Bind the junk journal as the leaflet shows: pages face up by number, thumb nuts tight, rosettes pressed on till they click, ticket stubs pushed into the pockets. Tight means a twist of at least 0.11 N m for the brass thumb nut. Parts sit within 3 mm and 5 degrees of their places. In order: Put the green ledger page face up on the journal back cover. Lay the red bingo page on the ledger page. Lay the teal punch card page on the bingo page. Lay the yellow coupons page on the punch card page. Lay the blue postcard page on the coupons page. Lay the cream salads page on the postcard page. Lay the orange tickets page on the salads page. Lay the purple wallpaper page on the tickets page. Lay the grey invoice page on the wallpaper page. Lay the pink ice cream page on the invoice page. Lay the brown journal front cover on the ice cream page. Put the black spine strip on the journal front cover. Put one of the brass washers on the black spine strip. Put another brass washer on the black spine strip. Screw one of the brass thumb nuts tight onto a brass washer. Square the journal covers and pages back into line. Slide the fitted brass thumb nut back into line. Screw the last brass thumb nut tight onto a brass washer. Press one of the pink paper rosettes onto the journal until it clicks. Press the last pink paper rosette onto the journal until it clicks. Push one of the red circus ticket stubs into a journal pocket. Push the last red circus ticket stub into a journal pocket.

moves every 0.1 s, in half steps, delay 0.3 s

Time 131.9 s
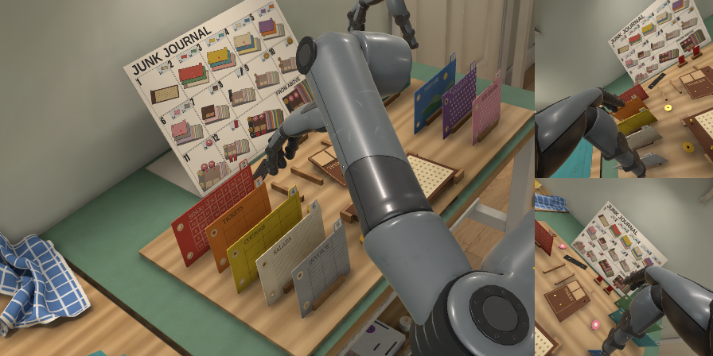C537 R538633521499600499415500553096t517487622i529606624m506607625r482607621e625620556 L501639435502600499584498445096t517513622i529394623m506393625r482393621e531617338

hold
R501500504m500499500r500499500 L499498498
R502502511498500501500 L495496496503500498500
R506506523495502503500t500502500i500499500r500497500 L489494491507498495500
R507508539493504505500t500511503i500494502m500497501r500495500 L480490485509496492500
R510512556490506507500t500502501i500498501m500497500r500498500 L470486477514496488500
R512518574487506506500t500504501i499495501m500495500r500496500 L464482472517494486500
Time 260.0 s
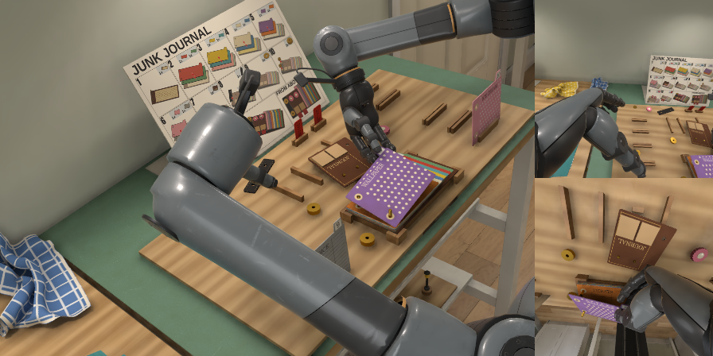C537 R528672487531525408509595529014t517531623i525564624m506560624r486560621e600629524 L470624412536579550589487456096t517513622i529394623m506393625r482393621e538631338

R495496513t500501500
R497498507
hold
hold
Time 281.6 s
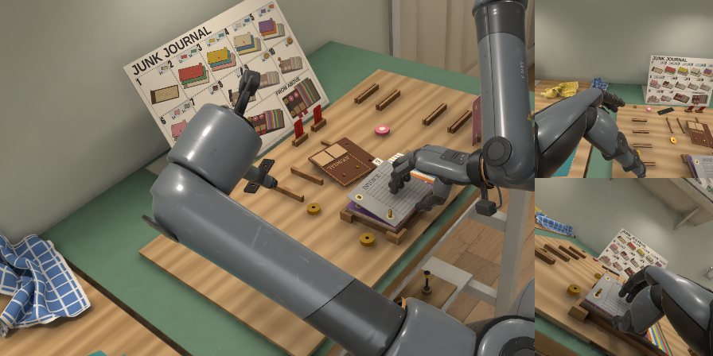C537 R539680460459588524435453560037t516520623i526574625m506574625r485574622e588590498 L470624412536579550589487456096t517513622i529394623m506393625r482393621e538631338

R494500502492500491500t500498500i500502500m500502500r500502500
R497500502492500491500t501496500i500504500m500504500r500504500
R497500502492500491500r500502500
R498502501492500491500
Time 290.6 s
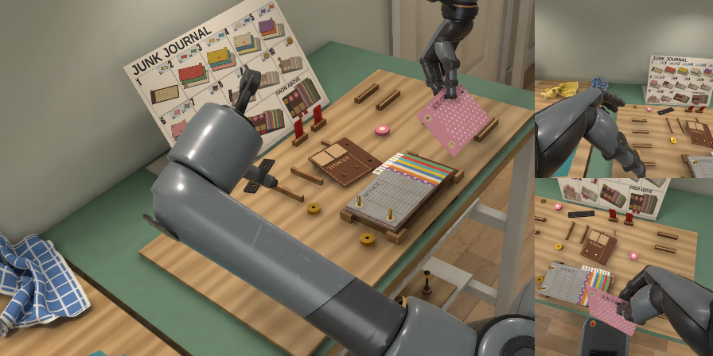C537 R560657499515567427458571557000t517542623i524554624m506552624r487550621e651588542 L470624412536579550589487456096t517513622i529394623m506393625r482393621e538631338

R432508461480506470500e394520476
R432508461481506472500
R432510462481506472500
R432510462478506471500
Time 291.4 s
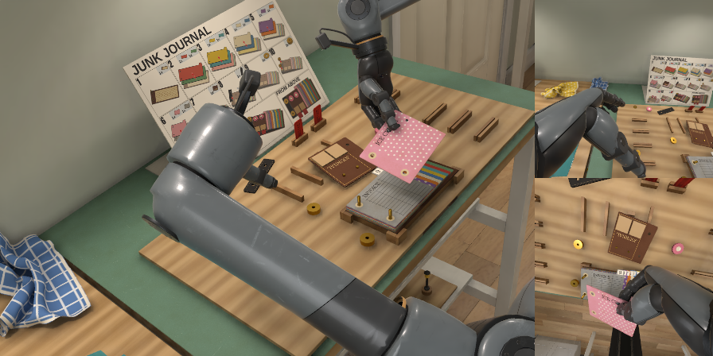C537 R533660483530533411497594534000t517542623i524554624m506552624r487550620e606602530 L470624412536579550589487456096t517513622i529394623m506393625r482393621e538631338

R492536481493502493500
R502538489498502497500e490516492
R505532494t507535480i498478489m500491496
R504522495
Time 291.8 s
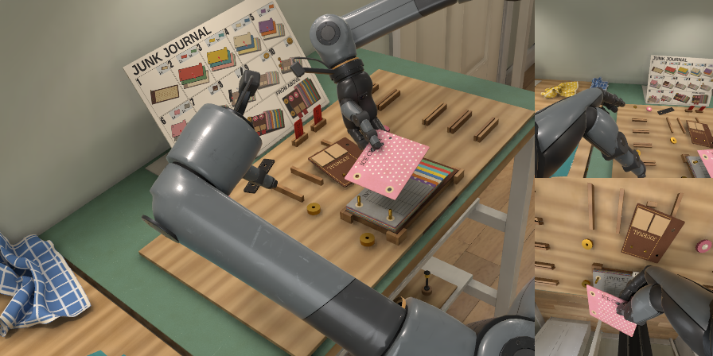C537 R527667477531522408508596526000t517542623i524554624m506552624r487550620e598611523 L470624412536579550589487456096t517513622i529394623m506393625r482393621e538631338

R502514499
R500508500
hold
hold
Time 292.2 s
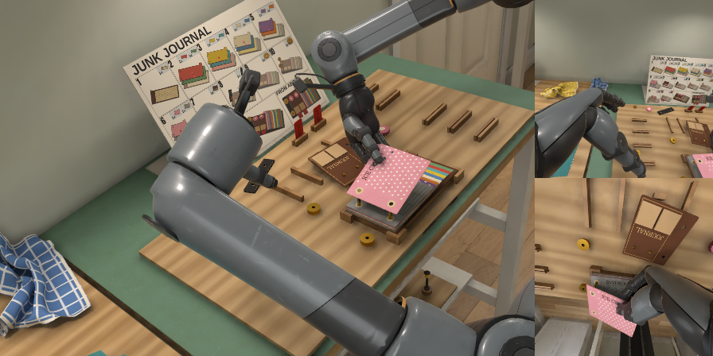C537 R528671476531523408508596526000t517542623i524554624m506552624r487550620e597612523 L470624412536579550589487456096t517513622i529394623m506393625r482393621e538631338

R501500502
hold
R500502500498500501500
R500504500497500502500
R500506500495502503500
R502508499495502503500
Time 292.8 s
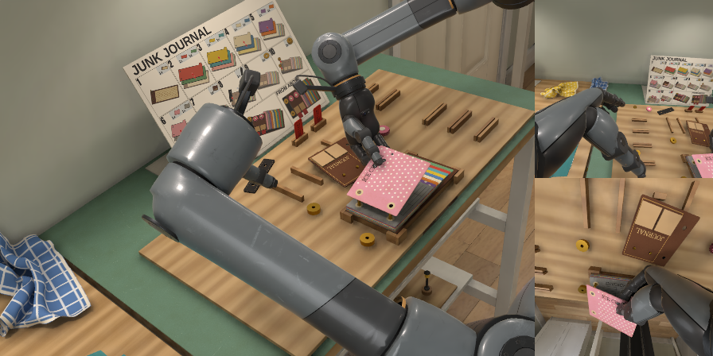C537 R528672476531523408508596526000t517542623i524554624m506552624r487550620e597613523 L470624412536579550589487456096t517513622i529394623m506393625r482393621e538631338

R503508501495500503500
R501504502495500503500
R500502500
hold
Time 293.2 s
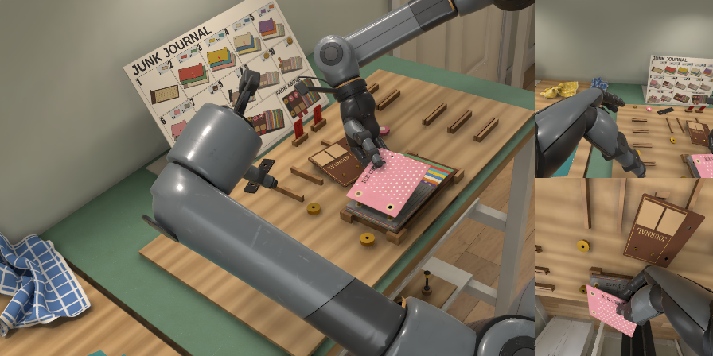C537 R528673476530520407506597523000t517542623i524554624m506552624r487550620e598614524 L470624412536579550589487456096t517513622i529394623m506393625r482393621e538631338

hold
hold
hold
hold
hold
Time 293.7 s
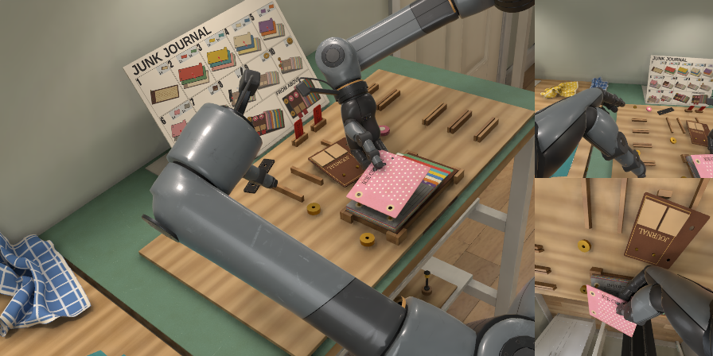C537 R528674476529519406505598521000t517542623i524554624m506552624r487550620e599615525 L470624412536579550589487456096t517513622i529394623m506393625r482393621e538631338

R500502500501500502500
R500504500
R500506500
R500506500
R500504500502500499500
R500502500505500497500
R499500498505500494500
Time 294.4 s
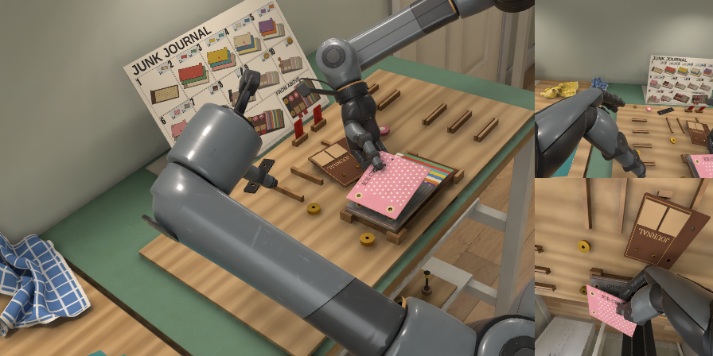C537 R528675476529520406504598522000t517542623i524554624m506552624r487550620e599615525 L470624412536579550589487456096t517513622i529394623m506393625r482393621e538631338

R499498498505500494500
R499498498505500497500
R499498498503500498500
R500498500502500496500
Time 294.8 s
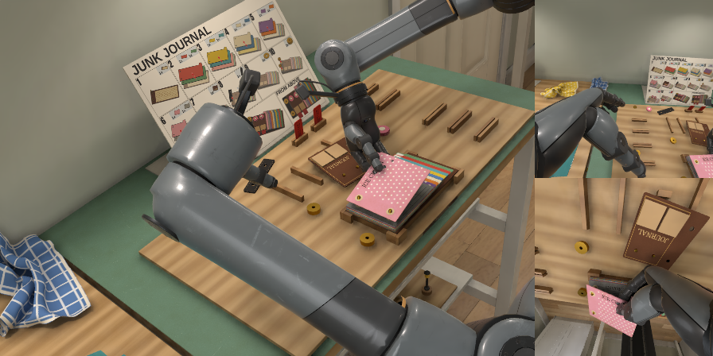C537 R528675476530521407507597525000t517542623i524554624m506552624r487550620e597615523 L470624412536579550589487456096t517513622i529394623m506393625r482393621e538631338

hold
Rt506534481i498478488m500492496r500494497
hold
R502500499
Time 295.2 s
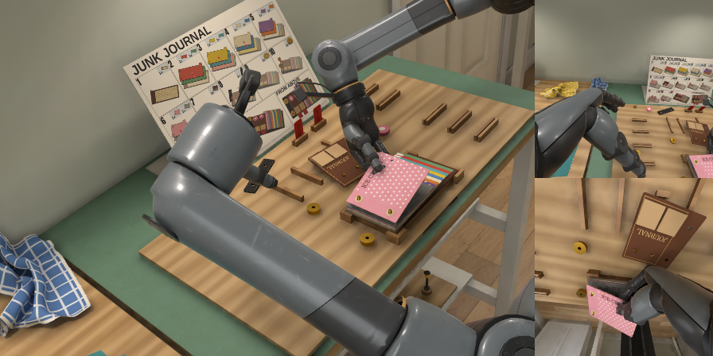C537 R528675476531523408510596527000t517542623i524554624m506552624r487550620e596615522 L470624412536579550589487456096t517513622i529394623m506393625r482393621e538631338

hold
R500500500
hold
Rt505527487i499483492m500494497r500496498
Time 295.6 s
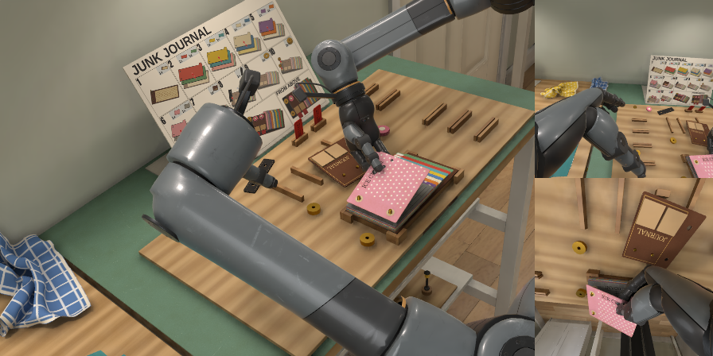C537 R528675476531523408510596527000t517542623i524554624m506552624r487550620e596614522 L470624412536579550589487456096t517513622i529394623m506393625r482393621e538631338

Rt501510497i500494498m500498499r500499499
R500498500t500499500i500501500m500501500r500501500
Rt500499500i500501500r500502500
Rt500499500i500502500m500502500r500502500
Rt500499500i500502500m500503500r500503500
Rt500498500i500502500
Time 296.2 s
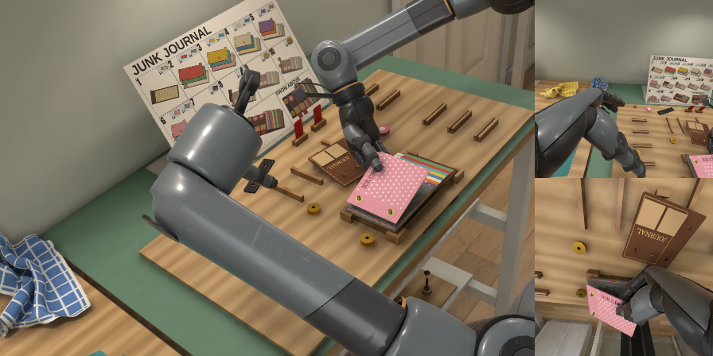C537 R528675476531523408510596527000t517539624i524555625m506553624r487551620e596615522 L470624412536579550589487456096t517513622i529394623m506393625r482393621e538631338

Rt500498499
hold
hold
Rt500498500i500502500m500503500r500503500
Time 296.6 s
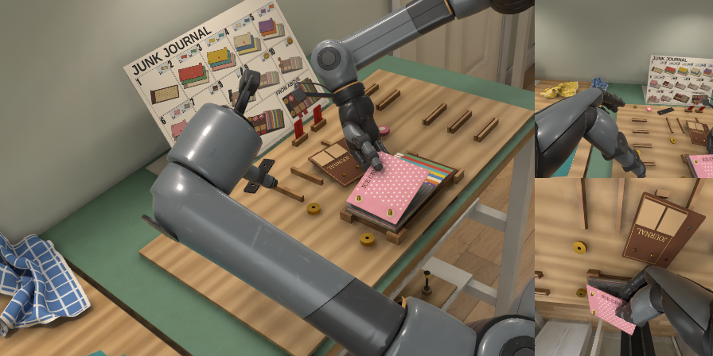C537 R528675476531523408510596527003t517538624i524558625m506556624r487553620e596614522 L470624412536579550589487456096t517513622i529394623m506393625r482393621e538631338

R504500502t500497501i500503500r499506500
R506498505m500503500
R510498510r500504501
R515498514t500499500i500499500
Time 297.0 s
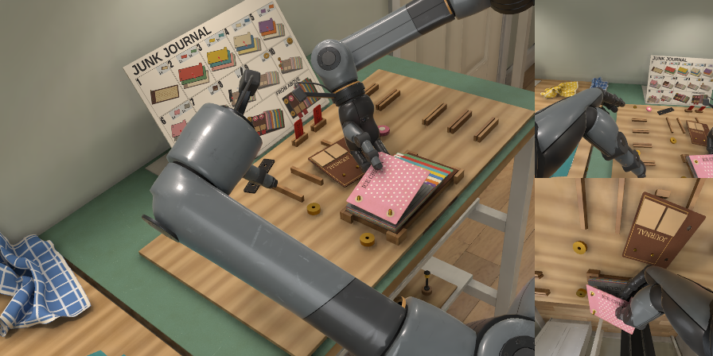C537 R528675476531523408510596527007t517535623i525559625m506558624r487556620e597614522 L470624412536579550589487456096t517513622i529394623m506393625r482393621e538631338

R517500518i500499500
R519500521
R519500521
R518500519
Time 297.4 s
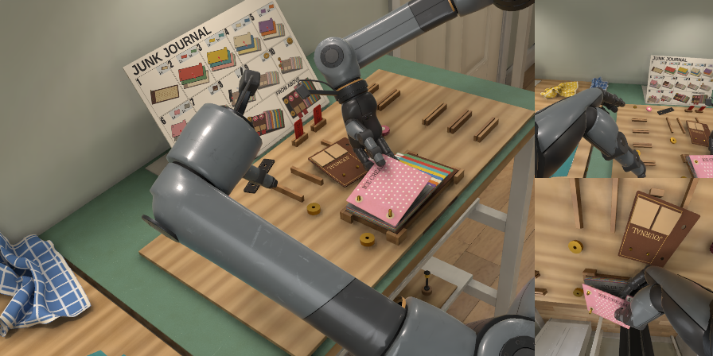C537 R530674478530523408510596527010t517534623i525560625m506560624r486560621e599613525 L470624412536579550589487456096t517513622i529394623m506393625r482393621e538631338

R518500519
R518500519
R518500519
R517500518e511488509
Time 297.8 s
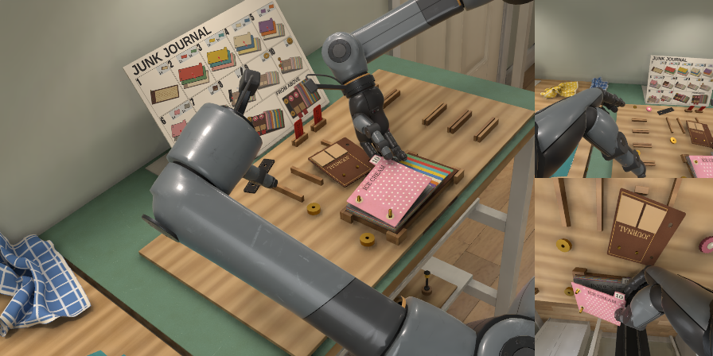C537 R534675483530523408510596527010t517533623i525560625m506560624r486560621e603612529 L470624412536579550589487456096t517513622i529394623m506393625r482393621e538631338

R511500512
R506500508
hold
hold
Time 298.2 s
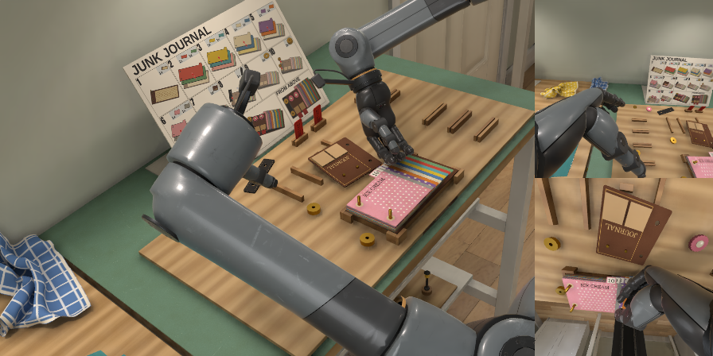C537 R538675486531523408510596527010t517533623i525560625m506560624r486560621e605611531 L470624412536579550589487456096t517513622i529394623m506393625r482393621e538631338

hold
R502498499 L502500499
R505498497 L505500497 B502500500
R510500493 L510498493 B505500500
R513500494 L514500493 B508500500
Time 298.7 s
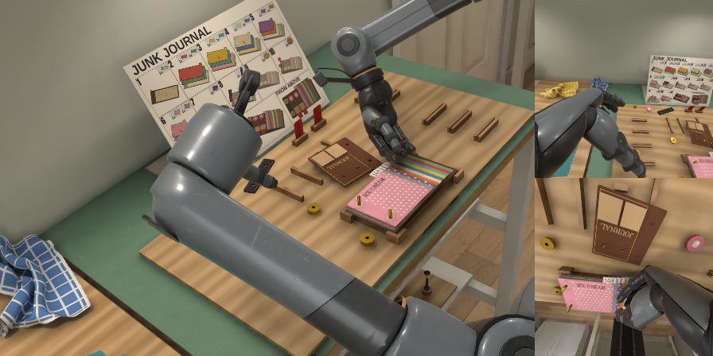C537 R538675487531523408510596527010t517533623i525560625m506560624r486560621e606610531 L470624412536579550589487456096t517513622i529394623m506393625r482393621e538631338

R516500491 L516502491 B510500500
R519500489 L518500488 B512500500
R523500487 L521498485 B514500500
R524500486 L524500486 B515500500
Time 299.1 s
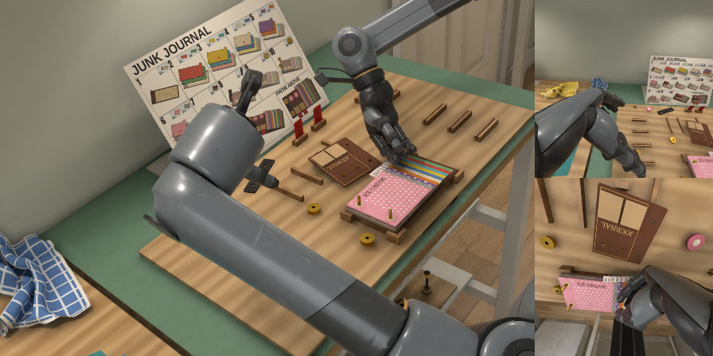C537 R538675487530523408510596527010t517533623i525560625m506560624r486560621e605609534 L471624412536579550589487456096t517513622i529394623m506393625r482393621e538632337

R526500485 L526500485 B515500500
R526500485 L526500485 B515500500
R524500486 L526500485 B514500500
R521500485 L523500487 B513500500
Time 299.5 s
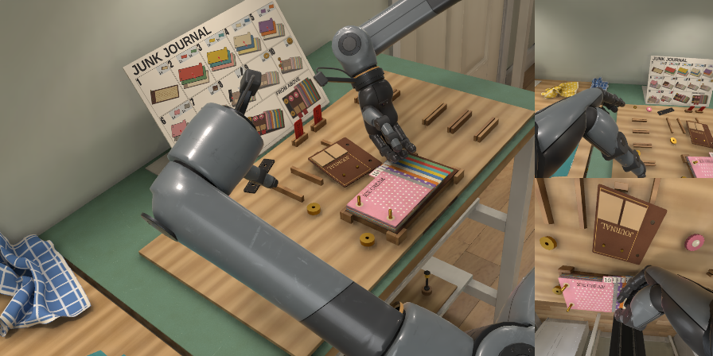C537 R538675487530523408510596527010t517533623i525560625m506560624r486560621e604608540 L470624412536579550589488456096t517513622i529394623m506393625r482393621e536633336

R520500486 L521500488 B512500500
R516500489 L516498489 B510500500
R513498494 L513498491 B508500500
R509498496 L508498494 B505500500
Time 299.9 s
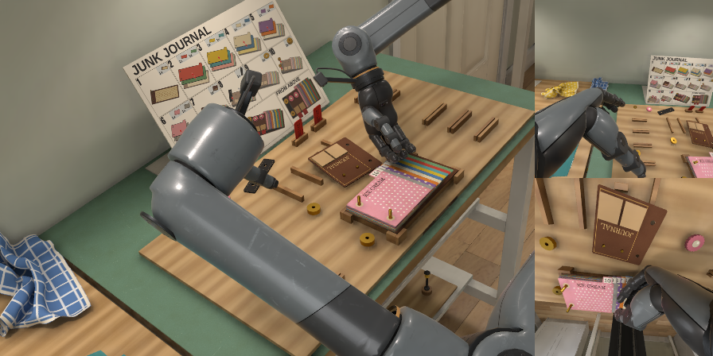C537 R538675487531523408510596527010t517533623i525560625m506560624r486560621e602607545 L470624412536579550589488456096t517513622i529394623m506393625r482393621e535634336

L506500498
R503500498
hold
hold
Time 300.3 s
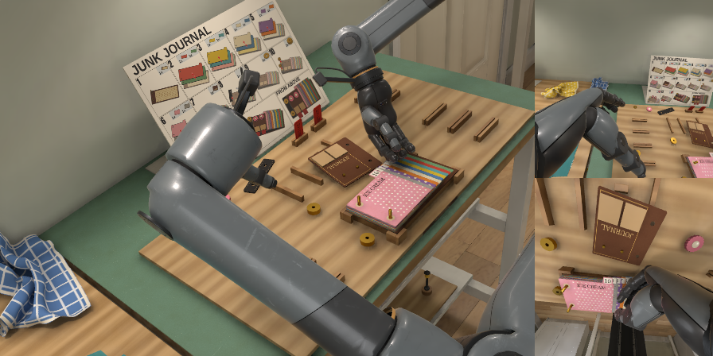C537 R538675487531523408510596527010t517533623i525560625m506560624r486560621e601606547 L470624412536579550589487456096t517513622i529394623m506393625r482393621e534635336

hold
R500494500t500499500i500501500m500502500r500501500
R500486500503502501500t500497500i500503500m500504500r500503500
R502474499507506500500t500496500i500504500r500504500
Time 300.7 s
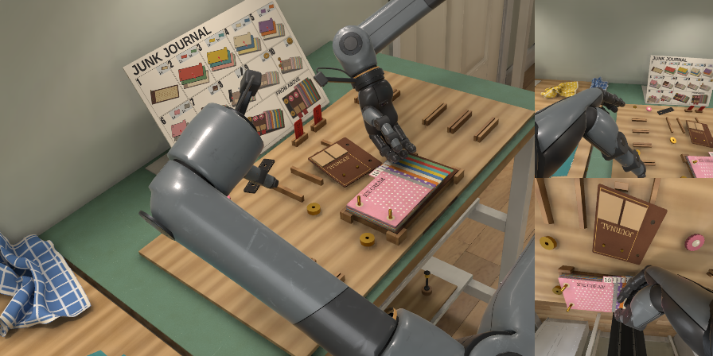C537 R538675487531523408510596527010t517533623i525560625m506560624r486560621e602606547 L470624412536579550589487456096t517513622i529394623m506393625r482393621e534635336

R503464501511508498500t500497500
R499456503513510498500t500494500i501506500m500506500r499506500
R497452502518512498500t500497500i500503500m500503500r500503500
R495456503522514497500t500493500i501507500m500507500r499507500
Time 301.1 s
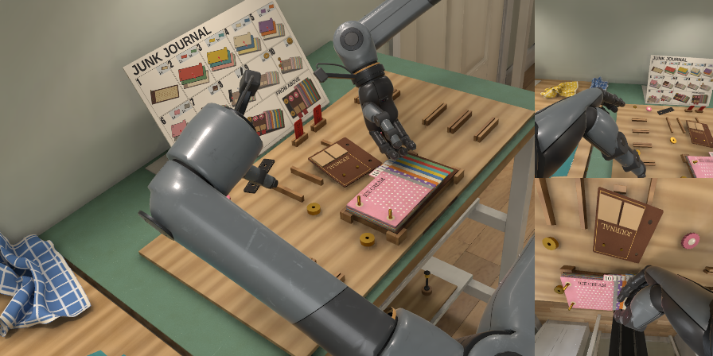C537 R538671487528526408511595530016t517530623i525563625m506563624r486563621e603602547 L470624412536579550589487456096t517513622i529394623m506393625r482393621e534635336

R493468507525516497500t500498500i500502500m500502500r500502500
R488484511525518497500t500493500i501507500m500507500r499507500
R485494513527520496500t500498500i500502500m500502500r500502500e493464483
R483500514529520497500t500493500i501507500m500507500r499506500
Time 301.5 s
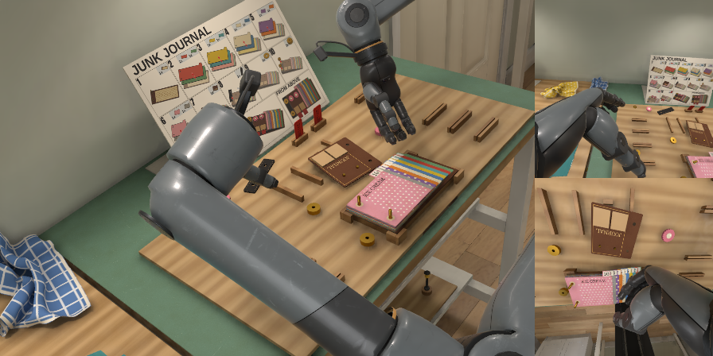C537 R537662488520539410516589542027t517525623i526569625m506569624r485569621e606594546 L470624412536579550589487456096t517513622i529394623m506393625r482393621e534635336

R482502512529520497500t500498500i500502500m500502500r500501500
R484506511529520497500t500493500i501507500m500507500r499507500
R484506511529520497500t500498500i500502500m500502500r500502500
R484504511529520497500t500493500i501506500m500506500r499507500
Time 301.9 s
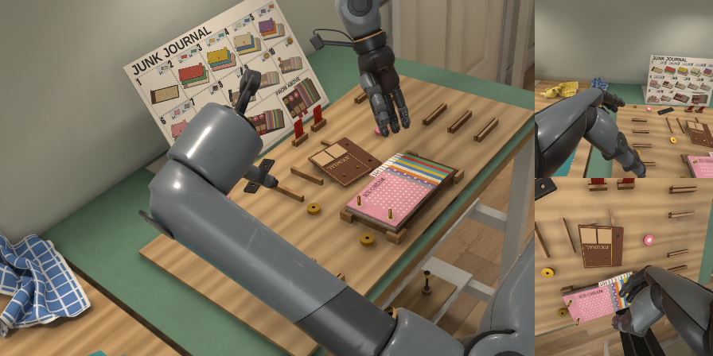C537 R534661491508557418526578557038t517520623i526574625m506575624r485575621e604587542 L470624412536579550589487456096t517513622i529394623m506393625r482393621e534635336

R482504512529520497500t500498500i500501500m500501500r500502500
R482506512531520496500t500493500i501506500m500506500r499507500
R481506511531522496500t500498500i500502500m500502500r500501500
R482506510529522497500t500493500i501507500m500507500r499506500e472478459
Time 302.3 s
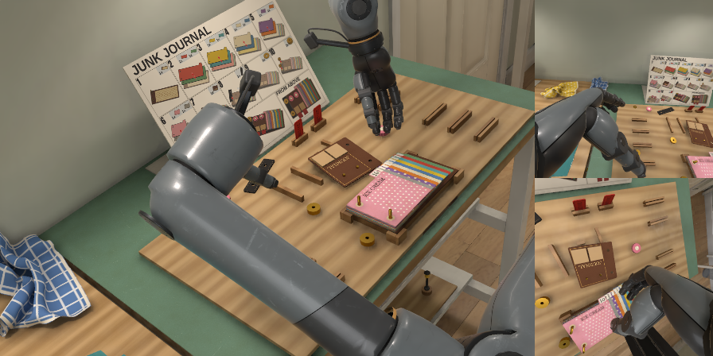C537 R529663494498573432537564567048t517515623i527579625m506580624r484580621e599582537 L470624412536579550589487456096t517513622i529394623m506393625r482393621e534635336

R482506510529520497500t500498500i500502500m500502500r500501500
R484506511529520497500t500493500i501506500m500506500r499506500
R482506512529520497500t500498500i500501500m500502500r500502499
R481506511530520499500t500493500i501507500m500507500r499507499
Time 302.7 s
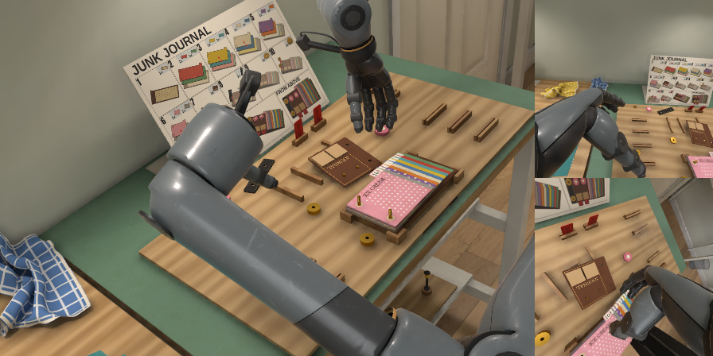C537 R525665497491587451550547573059t516509624i527585625m506585624r484585622e593578528 L470624412536579550589487456096t517513622i529394623m506393625r482393621e534635336

R481508511531520496500t500498500i500502500m500502500r500502500
R480508509529520497500t500493500i501507500m500507500r499507500
R480508509529520497500t500497500i500502500m500502500r500502500
R481508511529520497500t500492500i501507500m500507500r499507500
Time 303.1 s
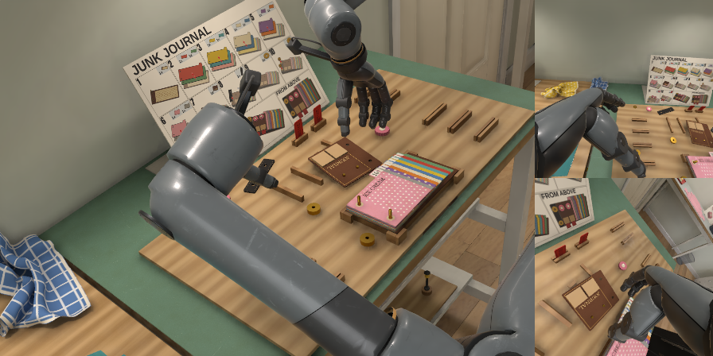C537 R521667501487596476564526572071t516503624i528590625m506591624r483591621e586577519 L470624412536579550589487456096t517513622i529394623m506393625r482393621e534635336

R482508510528520498500t501497500i500502500m500502500r500503500
R486506507523516499500t501493500i501507500m500507500r499507500
R487504506519512499500t500497500i500503500m500503500r500503500
R491504504512508499500t500493499i501507499m500508500r499507500
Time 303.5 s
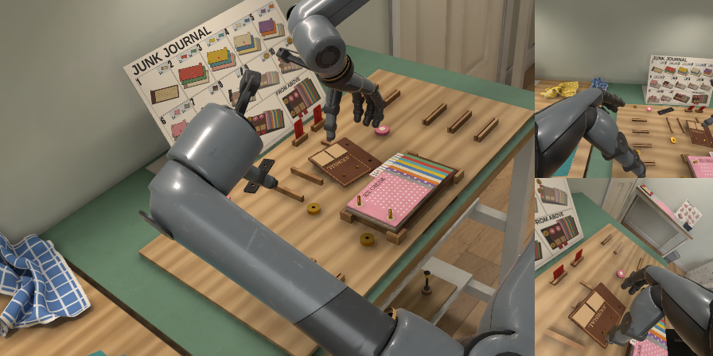C537 R517668504487599497574512567082t516497624i528596625m506596625r483596621e578580509 L470624412536579550589487456096t517513622i529394623m506393625r482393621e534635336

R497504502507506500500t500494498i501506498m500508500r499507500
R499502503
hold
Ri500501500r500501500
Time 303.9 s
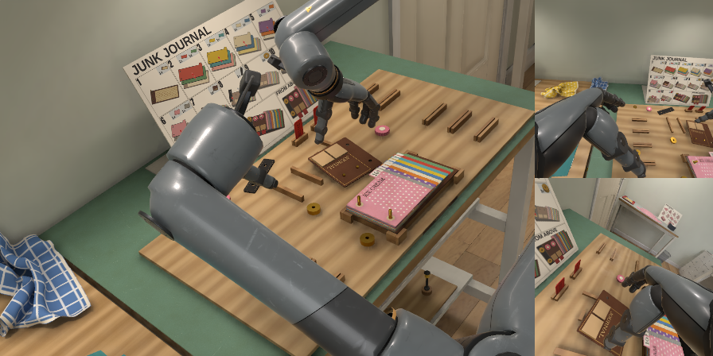C537 R514669506489599510579503561095t517491623i529602625m506602625r482602621e575584505 L470624412536579550589487456096t517513622i529394623m506393625r482393621e534635336

hold
hold
Rt500497499i500504498m500502499
Rt500489495i501512493m500508495r500505498
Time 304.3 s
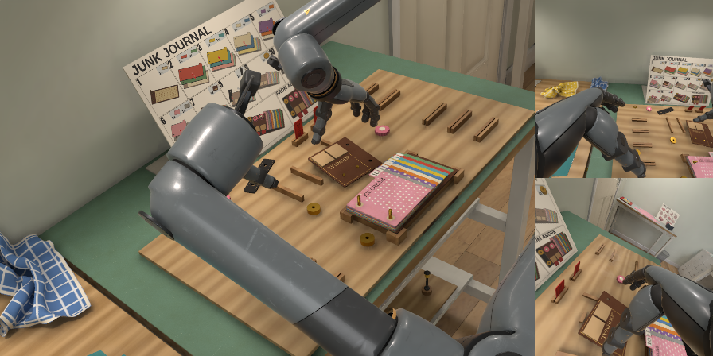C537 R514669506489599511580503560096t517487622i529606623m506607625r482607621e575584505 L470624412536579550589487456096t517513622i529394623m506393625r482393621e534635336

Rt500482490i502516490m500512492r499509495
Rt500481487i502520485m500519486r498518488
Rt500486489m500514490r498518486
Rm500512491
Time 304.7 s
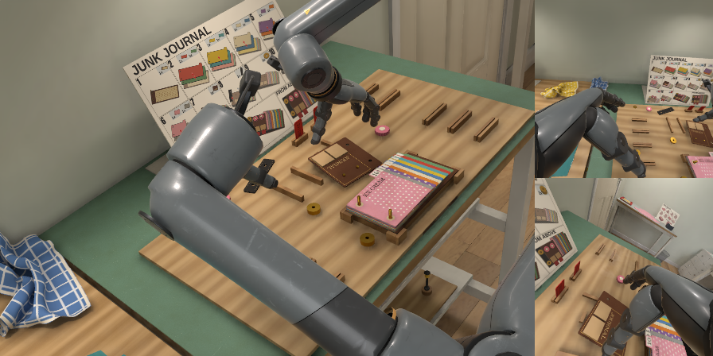C537 R514669506489599511580503560096t517481619i530613620m506612622r482609620e575584505 L470624412536579550589487456096t517513622i529394623m506393625r482393621e534635336

Rr499507493
hold
Ri500499501m500499500r500501499
R500502500m500499501
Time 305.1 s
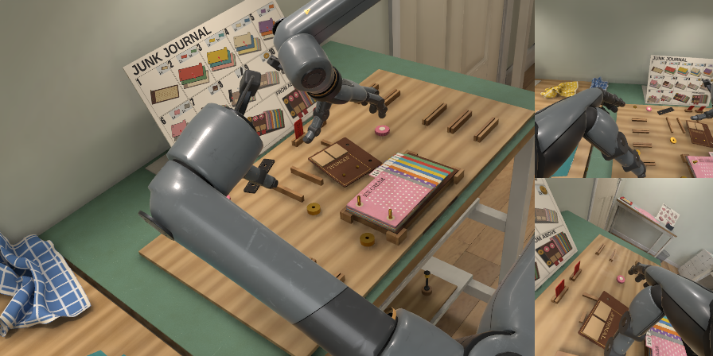C537 R514669506489599511580503560096t516464607i532630607m506629609r480628606e575584505 L470624412536579550589487456096t517513622i529394623m506393625r482393621e534635336

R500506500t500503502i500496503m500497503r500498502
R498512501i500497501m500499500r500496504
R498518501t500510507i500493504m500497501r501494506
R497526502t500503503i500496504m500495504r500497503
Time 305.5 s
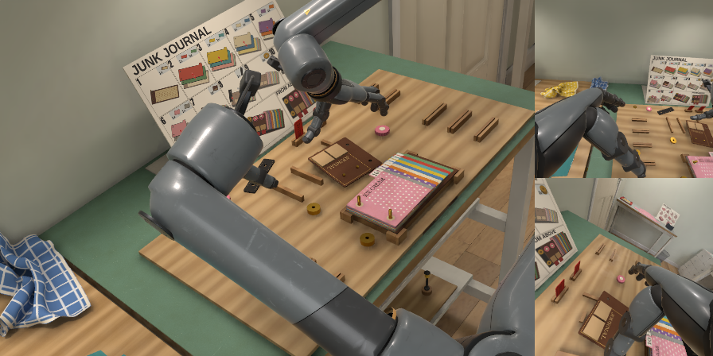C537 R514670506489599511580503560096t516464607i532629608m506630609r480630605e574584505 L470624412536579550589487456096t517513622i529394623m506393625r482393621e534635336

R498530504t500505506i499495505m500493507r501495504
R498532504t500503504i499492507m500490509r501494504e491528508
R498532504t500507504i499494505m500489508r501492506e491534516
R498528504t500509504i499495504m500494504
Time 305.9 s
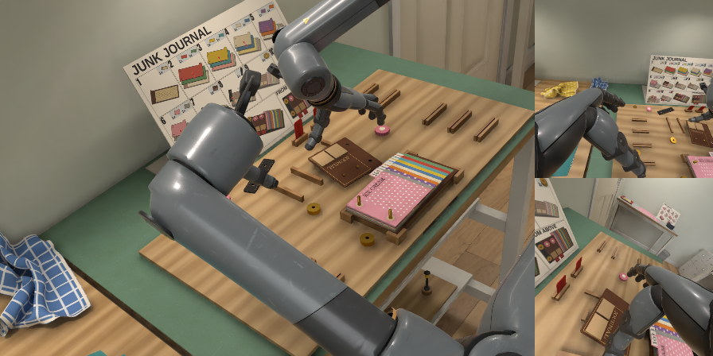C537 R514675506489599510580503560096t517470612i531623612m506625613r480625610e573587505 L470624412536579550589487456096t517513622i529394623m506393625r482393621e534635336

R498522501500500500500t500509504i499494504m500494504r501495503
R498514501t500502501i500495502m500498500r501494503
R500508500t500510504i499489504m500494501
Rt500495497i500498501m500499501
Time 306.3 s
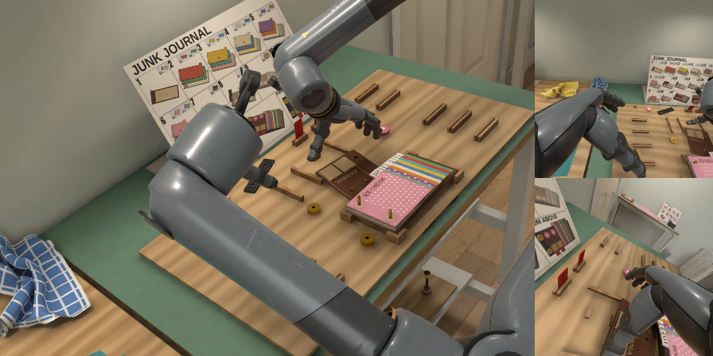C537 R513682507489599510580502560096t517481619i530614619m506614621r481616616e572593507 L470624412536579550589487456096t517513622i529394623m506393625r482393621e534635336

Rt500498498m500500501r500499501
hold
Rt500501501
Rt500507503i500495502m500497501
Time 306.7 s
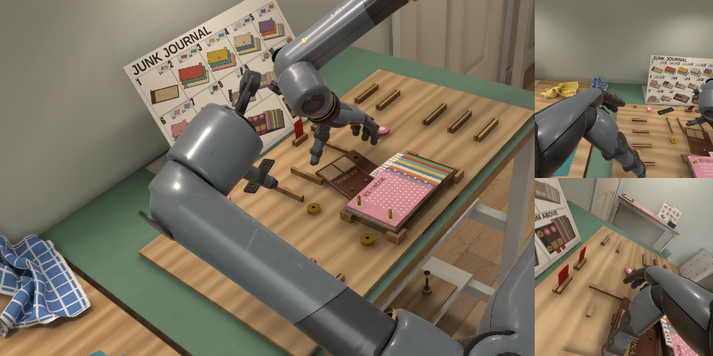C537 R513682507489599511580502560096t517480618i530610621m506612622r482612618e571594507 L470624412536579550589487456096t517513622i529394623m506393625r482393621e534635336

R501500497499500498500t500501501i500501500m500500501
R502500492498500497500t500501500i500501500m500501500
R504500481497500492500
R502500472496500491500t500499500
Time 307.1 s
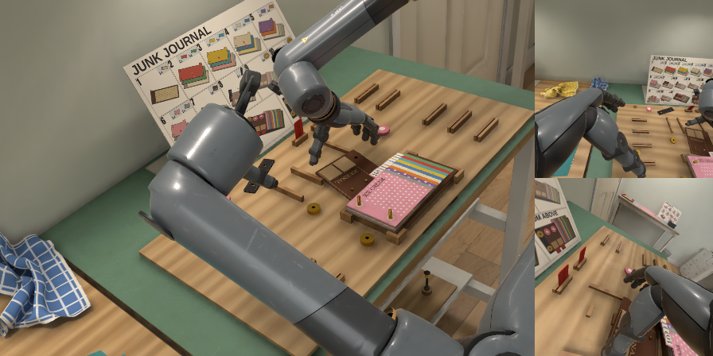C537 R513682507489599510580502560096t517484620i529609622m506611623r482612618e571594506 L470624412536579550589487456096t517513622i529394623m506393625r482393621e534635336

R505502468495502489500
R506504469493502490500
R505508475495500493500
R505512482497500495500
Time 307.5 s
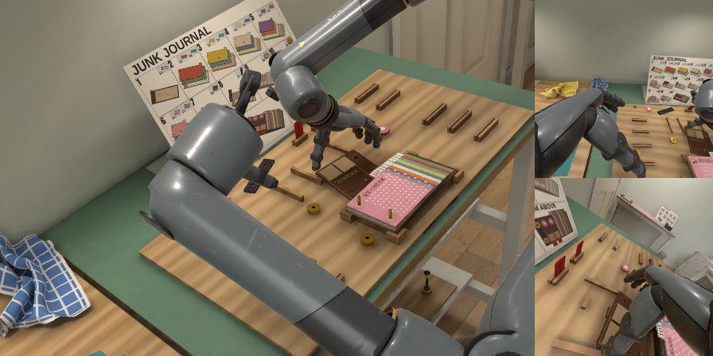C537 R514682501496600507580499560096t517482619i530611621m506613622r482612618e570597504 L470624412536579550589487456096t517513622i529394623m506393625r482393621e534635336

R505516489
R504516495
R503514498
R504508499
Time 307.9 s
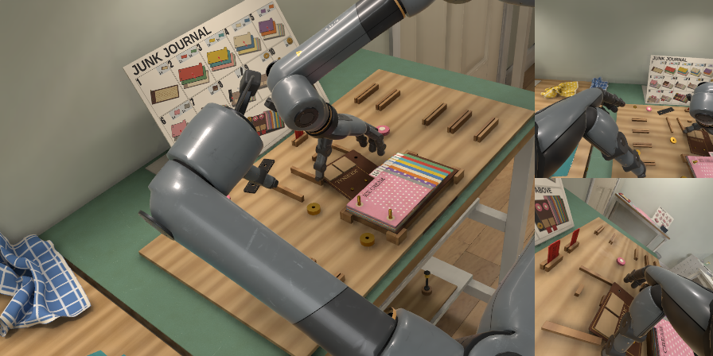C537 R515685497500600505580497560096t517482619i530611621m506613622r482612618e568600502 L470624412536579550589487456096t517513622i529394623m506393625r482393621e534635336

R503504501
R500500500
hold
hold
